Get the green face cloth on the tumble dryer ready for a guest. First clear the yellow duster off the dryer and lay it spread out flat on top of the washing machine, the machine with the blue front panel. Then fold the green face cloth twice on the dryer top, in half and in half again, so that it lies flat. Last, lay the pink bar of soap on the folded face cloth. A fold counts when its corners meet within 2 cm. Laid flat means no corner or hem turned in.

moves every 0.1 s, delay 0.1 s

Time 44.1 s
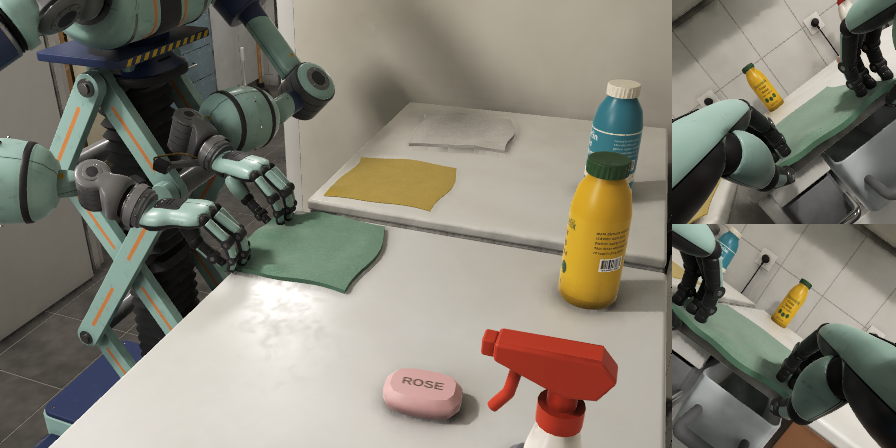C528 R458633474549586489584449482019t516539624i521573626m504573626r487563622e331586473 L471632507542587473427550546014t515453624i521426626m504424625r487431621e479605599

R498503500501500504500t499503500 L499502500502500503500
R498503500502501504500t500505500 L499502500503501503500
R498503500502501504500 L499502500503501503500
R498502500501500505500m500499500 L499502500503500504500m500503499r500499500
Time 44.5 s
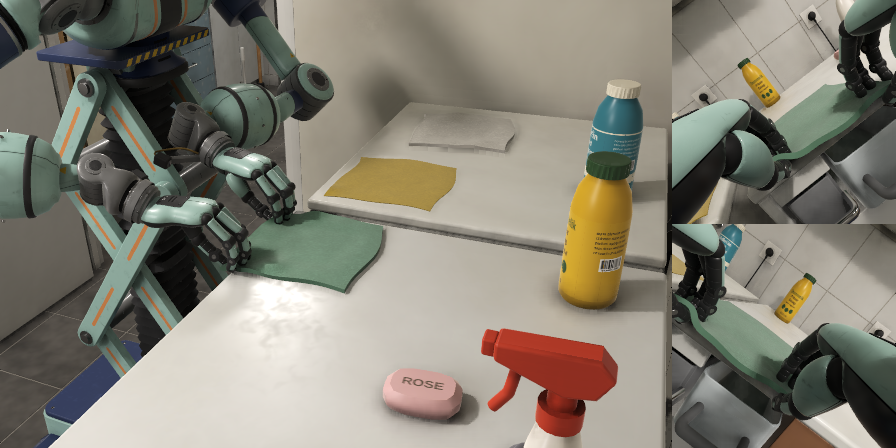C528 R458633474545589490587454481016t515543624i521573626m504574625r487563622e333583469 L471631507539589475425546548002t516445620i521429625m504427625r487433621e479605599

R498501500501500505500t500503500 L499500500503500504500
R498499500502500504500t500502498i500496499r501504500 L499499500503500503500e498503503
R498497500502500504500t501509496i500492499m500496499 L500497500502500503500r500501500
R499495499502500505500t502516493i499487497m500492498r500501500 L501495500502500505500
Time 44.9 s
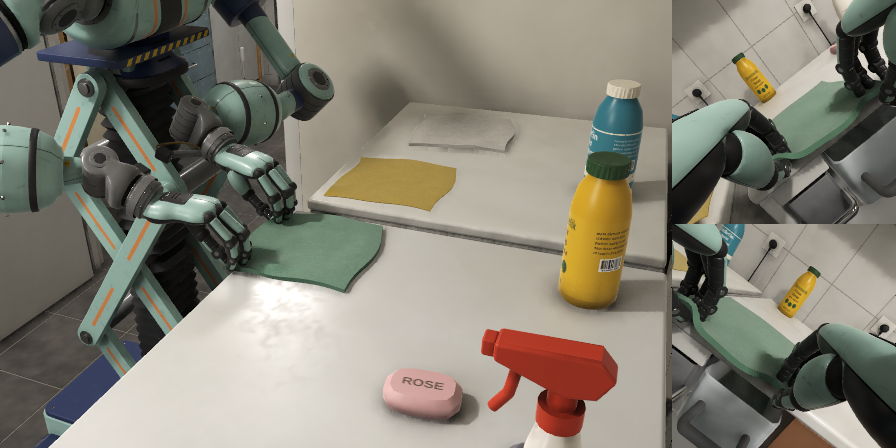C528 R458633474540591491589459480013t515546625i521573626m504574625r487563622e336580464 L471630507535591478423541549001t516445620i521430625m504428624r487432621e479606599

R502491498503499507500t501515494i499488497r500497499 L504492499503500507500
R504487497506499510500t501510496r500497499 L507487497504500510500m500502500
R506484495507499513500i500491498r500498499 L510484495504501513500
R506481493507499514500e539465470 L511482495504501515500i500506499e513488497
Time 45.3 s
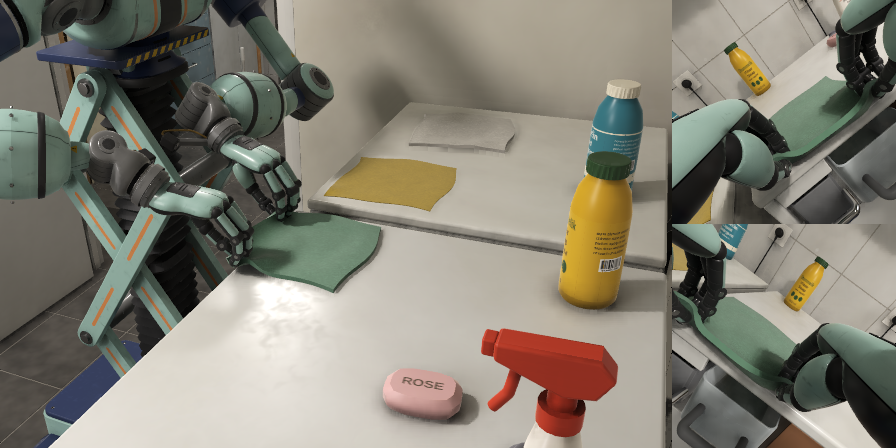C528 R459629474531595496593469479000t516554621i521569625m504567624r488563621e343570455 L473627506525595482419531550000t516445620i521431625m504429624r487433621e479605599

R507480491507499514500 L512482496505501515500e518482495
R509480492508499514500 L514481495504501515500e517481495
R514479492510499513500 L517480493503500515500e517479497
R522480492512499511500 L523481491501500515500e519477499
